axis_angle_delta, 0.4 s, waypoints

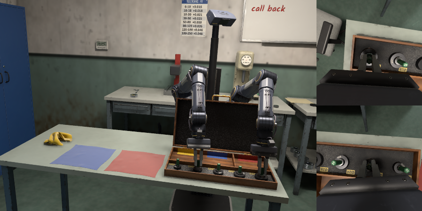R 667 -36 56, 41 7 -91, 17 -99 0, 13. L 663 262 54, 24 1 -97, 6 -100 0, 14. Base. Camera 1864 -18 636, -95 -18 -24, -19 98 3

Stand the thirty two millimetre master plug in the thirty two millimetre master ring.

right position: 0.0 0.0 -0.4; rotation: -0.10 0.99 -0.03 0.2; gripper: 0.0
left position: -0.1 0.0 -0.4; rotation: 0.30 0.95 0.08 0.1; gripper: 0.0
base: 0.0 0.0 0.0
